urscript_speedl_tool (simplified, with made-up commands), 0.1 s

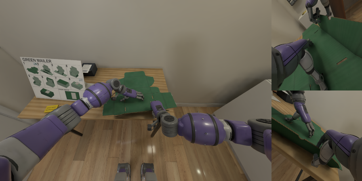R 110 557 272, -3 96 28, -13 -28 95, 15, tips 16 19 107, 19 56 108, 6 43 74, -10 40 66. L -28 601 368, 2 100 5, -100 2 -5, 96, tips 15 37 105, 21 -129 107, 4 -131 108, -13 -131 104. Base. Head 0 52. Camera 1398, 0 79 62, 100 0 0

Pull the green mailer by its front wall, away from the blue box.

right: speedl(in_tool([0.000, 0.000, 0.000, 0.00, 0.00, 0.00]), a=5)
right: rq_move(222)
right: set_thumb([0.005, 0.026, -0.005])
right: set_index([0.004, -0.010, -0.009])
right: set_middle([0.000, 0.000, 0.000])
right: set_ring([0.000, 0.000, 0.000])
left: speedl(in_tool([-0.005, -0.001, -0.080, 0.00, 0.00, 0.00]), a=5)
left: rq_move(0)
left: set_thumb([0.000, 0.000, 0.000])
left: set_index([0.000, 0.000, 0.000])
left: set_middle([0.000, 0.000, 0.000])
left: set_ring([0.000, 0.000, 0.000])
set_base([0.000, 0.000, 0.00])
set_head([0.00, 0.00])
